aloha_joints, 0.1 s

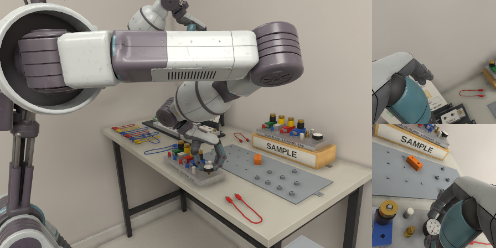R joints 104 38 -122 131 -138 96 -41, 514 -148 916, 1 -4 -100, 79 -62 3, 31, tips 21 31 153, 33 83 154, 9 84 154. L joints 91 35 -45 102 52 -105 45, 752 159 1325, 0 0 -100, -100 0 0, 119, tips 22 14 152, 30 -130 154, 6 -130 154. Torso joints 534. Camera -126 -869 1372, 58 76 -29, 78 -62 -7
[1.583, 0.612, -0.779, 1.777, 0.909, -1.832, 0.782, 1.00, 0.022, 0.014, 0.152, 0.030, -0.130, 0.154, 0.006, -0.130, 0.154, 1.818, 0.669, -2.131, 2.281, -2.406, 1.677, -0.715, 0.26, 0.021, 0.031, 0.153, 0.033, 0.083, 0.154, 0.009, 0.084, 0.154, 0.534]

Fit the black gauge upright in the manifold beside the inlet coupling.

[1.583, 0.612, -0.780, 1.776, 0.909, -1.832, 0.781, 1.00, 0.022, 0.014, 0.152, 0.030, -0.130, 0.154, 0.006, -0.130, 0.154, 1.812, 0.669, -2.135, 2.276, -2.414, 1.673, -0.714, 0.14, 0.021, 0.045, 0.150, 0.033, 0.077, 0.153, 0.008, 0.077, 0.152, 0.534]
